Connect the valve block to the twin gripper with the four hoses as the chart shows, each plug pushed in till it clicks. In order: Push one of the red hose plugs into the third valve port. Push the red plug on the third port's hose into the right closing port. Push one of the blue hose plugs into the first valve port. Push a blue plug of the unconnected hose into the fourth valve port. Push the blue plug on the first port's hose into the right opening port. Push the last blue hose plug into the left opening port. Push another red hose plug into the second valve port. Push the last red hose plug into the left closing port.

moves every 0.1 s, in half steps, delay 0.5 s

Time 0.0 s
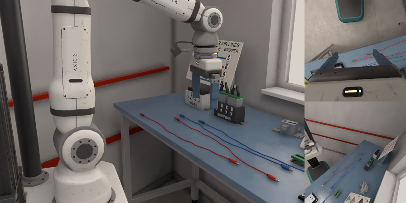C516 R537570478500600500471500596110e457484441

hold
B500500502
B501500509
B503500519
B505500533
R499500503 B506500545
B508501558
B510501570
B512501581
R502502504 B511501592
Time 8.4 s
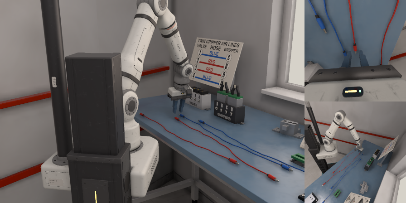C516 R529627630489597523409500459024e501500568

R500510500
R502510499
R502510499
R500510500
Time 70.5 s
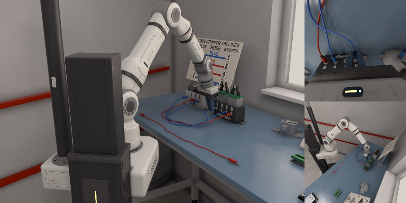C516 R572627638522597512452500588011e514511576

R516500508
R516500508
R517500510
R519500509
R519500509
hold
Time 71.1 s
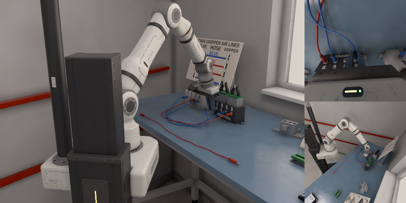C516 R573627638522597512452500588011e515512577

R506500504
R503500503
R500500500
R497500497
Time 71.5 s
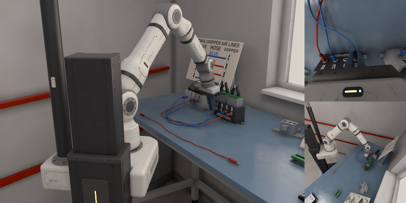C516 R574627638521597511452500587011e516513577

R495498498
hold
R495498498
hold
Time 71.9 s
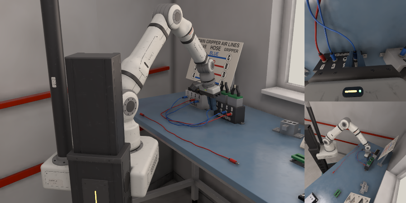C516 R575627639522597512452500588011e516513577

hold
R499498498500500500500
hold
hold
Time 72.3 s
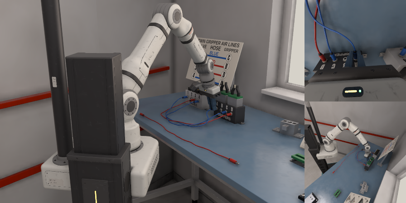C516 R575627639523597513452500588011e515512577

hold
R500500500
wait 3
R500500500500500500513
hold
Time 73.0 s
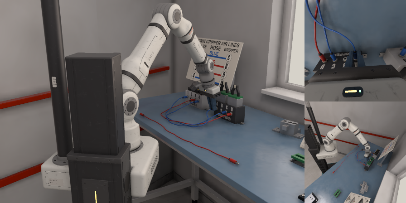C516 R575627639523597513452500588011e515512577

hold
hold
R497494499
R489478494
R475458491501496502500
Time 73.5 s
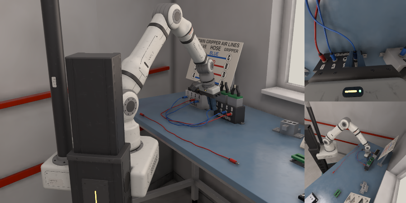C516 R575627639523597513452500588015e515512577

R451440492501484502500
R428436498500470500500
R403452506500454500500
R386472513500442500500
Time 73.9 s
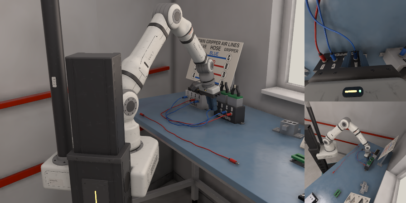C516 R575627639523597512452500588024e515512577

R378492520500436500500
R377502523500434500500
R377508523498434501500
R377510523498434501500
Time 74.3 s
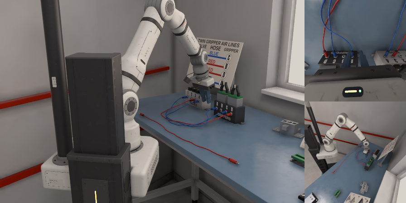C516 R566617637521597515443500582024e508504571

R375510523501434502500
R375508522501434502500
R377508521501434502500
R378510520500434500500
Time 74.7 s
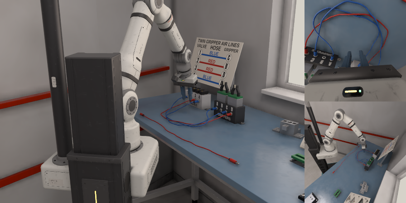C516 R542614641514596523414500551024e497498567

R381516521501436502500
R388522518499440503500
R408538514499448503500
R433546510500458500500
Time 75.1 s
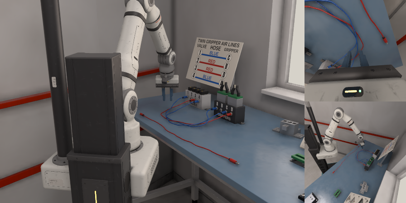C516 R514616645501597526400500502024e489496568

R464542506500474500500
R486526502501488502500
hold
R502504499
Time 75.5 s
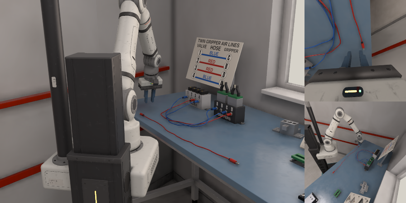C516 R491619649490597524408500460024e483497571

hold
hold
hold
R499502498
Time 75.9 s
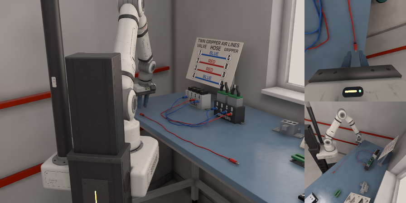C516 R484627650486597522416500446024e481500578

R500514496
R501530493
R502538495
R501538497
R499532498
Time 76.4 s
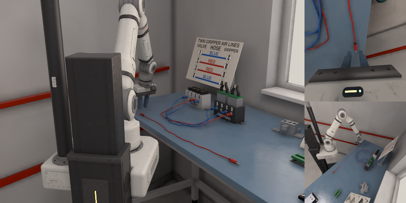C516 R484627650485596522416500446024e481501578

R499524498499500498476
R499514498
hold
R500500500
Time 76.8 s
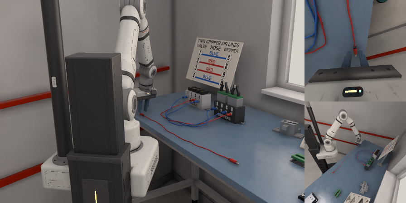C516 R485633649485596522416499446024e482502581

hold
hold
R500496500
R500482500
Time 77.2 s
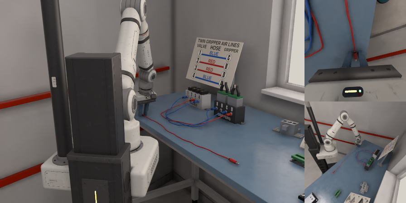C516 R485637649486597521416500446017e482505584

R501464502500504500500
R509446507500520500500
R521438515500536500500
R542442528501550502500
R560452540502560499500
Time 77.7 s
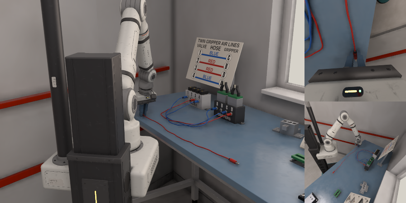C516 R485637649486597521416500446011e482505584

R575470549500564500500
R579482554500566500500
R582494552500566500500
R582498552502566499500
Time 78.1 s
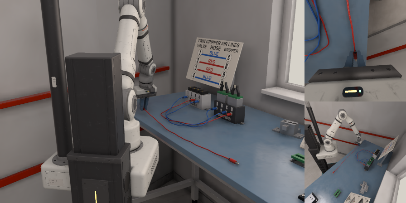C516 R486629650488597523412500453011e481501578

R582500551500566500500
R582500551500566500500
R582502551499566498500
R581506549501566497500
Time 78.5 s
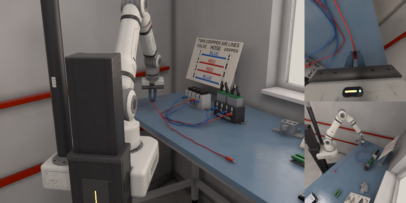C516 R500620659499597526400499498011e484501578

R578510548502564499500
R575516545500560500500
R571524540500550500500
R561528533502538499500
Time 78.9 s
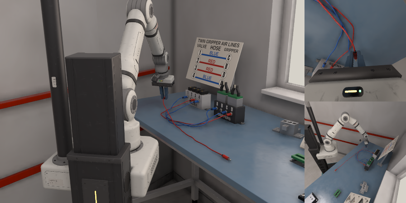C516 R517620670510597523410499543011e489508586

R543524521502522499500
R524514512
R510506504
hold
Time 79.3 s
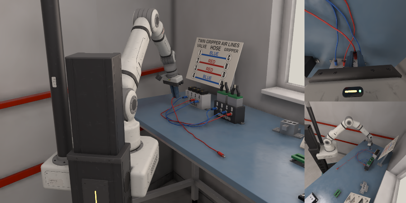C516 R532622680519597516437500578011e495518595

hold
hold
hold
hold
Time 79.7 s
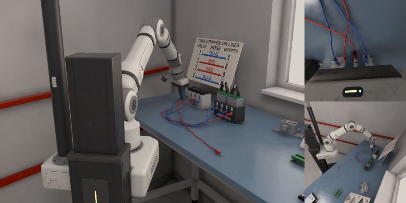C516 R542627685522597513452500588011e500527601

R501500502
R503498503
R505500502
R505498502
R506500504
R508498503
R508500503
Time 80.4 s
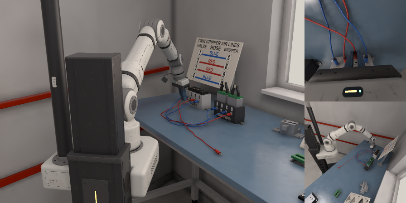C516 R542627685522597513452500588011e500528601

R508500503
R506500504
R506500504
R509498505
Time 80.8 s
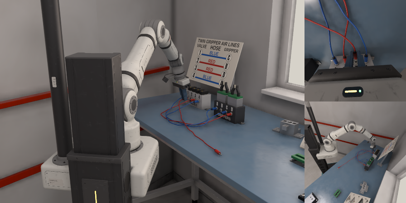C516 R543627686522597513452500588011e501528601

hold
R506500504
hold
hold
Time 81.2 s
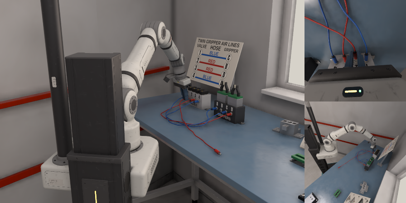C516 R545627686522597512452500588011e501530602

R509500505
R512500508
R517500510
R515500509
R517500510501498497500
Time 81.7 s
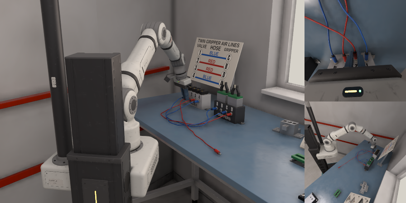C516 R545627687522597512452500588011e502530602

R518500512
hold
hold
R506500504
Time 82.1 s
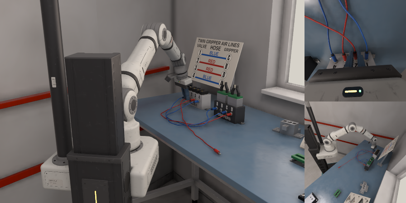C516 R546627687521597512452500588011e503531603

R503500503
R498500501
R496498500
R495498498
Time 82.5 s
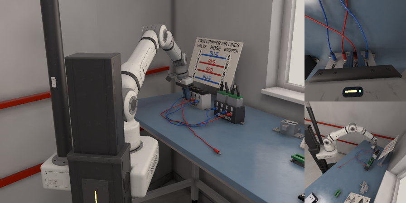C516 R548627688522597511452501588011e503533603

hold
hold
R499498498500500500500
hold
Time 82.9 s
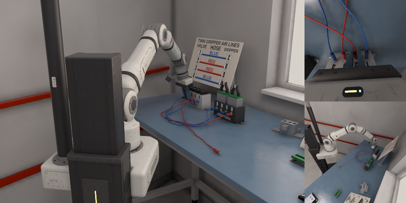C516 R548627688523597512452500588011e503532603

hold
hold
hold
hold
hold
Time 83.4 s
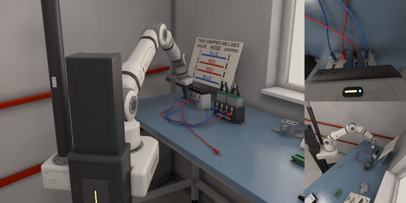C516 R548627688523597513451500587011e503531603

hold
R499498498500500500513
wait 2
R500500500
hold
R495488498
R485468491
R479444470500506500500
